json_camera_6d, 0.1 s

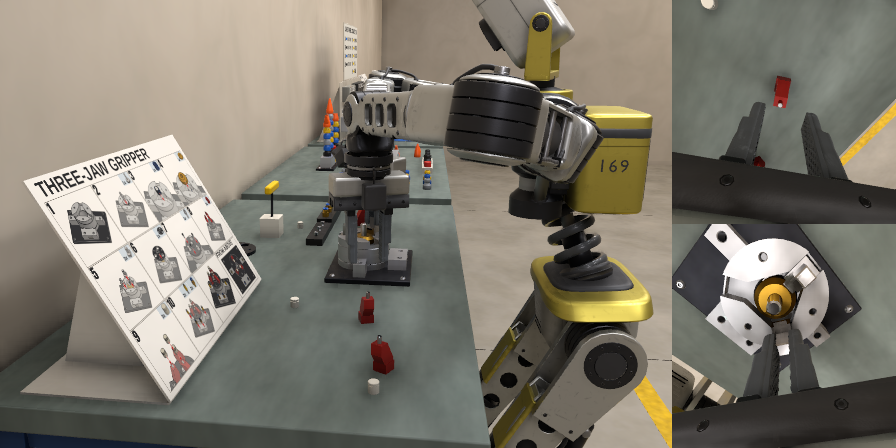R 74 -12 1217, 0 97 26, -78 -17 60, 11. L 48 44 943, 1 96 26, 99 -5 16, 36. Base. Camera 1257, 0 -97 -26
{"right": {"position": [0.074, -0.012, 1.217], "rotation": [-0.623, 0.203, -0.756, -0.782, -0.166, 0.600], "gripper": 0.011}, "left": {"position": [0.048, 0.044, 0.943], "rotation": [-0.172, -0.258, 0.951, 0.985, -0.051, 0.165], "gripper": 0.036}, "base": [0.000, 0.000, 0.000]}

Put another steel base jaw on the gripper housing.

{"right": {"position": [0.074, -0.009, 1.218], "rotation": [-0.623, 0.203, -0.756, -0.782, -0.166, 0.600], "gripper": 0.000}, "left": {"position": [0.048, 0.044, 0.943], "rotation": [-0.172, -0.258, 0.951, 0.985, -0.051, 0.165], "gripper": 0.036}, "base": [0.000, 0.000, 0.000]}
